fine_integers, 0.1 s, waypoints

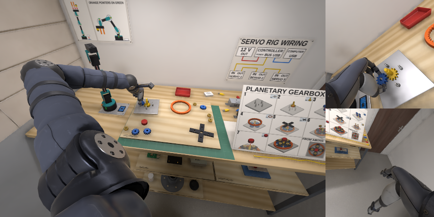R 388 -434 268, 0 0 -100, 100 0 0, 96, tips 15 -12 123, 21 106 124, 4 106 125, -13 107 122, -28 104 102. L 403 671 48, -1 -1 -100, -68 -73 1, 18, tips 15 -24 124, 15 -68 125, 7 -45 62, -10 -43 56, -22 -42 51. Base. Head 52 40. Camera 103 67 547, 47 60 -64, 79 -62 0
38805,-43397,26807,-22213,-22212,-2,9600,1494,-1196,12309,2112,10565,12424,395,10618,12530,-1255,10668,12163,-2816,10435,10223,40326,67119,4768,29143,-11437,-91,1795,1494,-2368,12416,1456,-6834,12502,666,-4492,6245,-990,-4323,5603,-2202,-4225,5076,0,0,0,9053,6963

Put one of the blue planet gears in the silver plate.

38826,-43457,26799,-22213,-22212,-2,9600,1493,-1192,12310,2112,10562,12425,393,10616,12531,-1256,10666,12164,-2816,10434,10224,40279,67100,4354,29143,-11433,-94,353,1724,-4654,11820,1807,-4632,11811,666,-4494,6236,-1001,-4346,5599,-2168,-4227,5066,1,1,-2,9049,6963
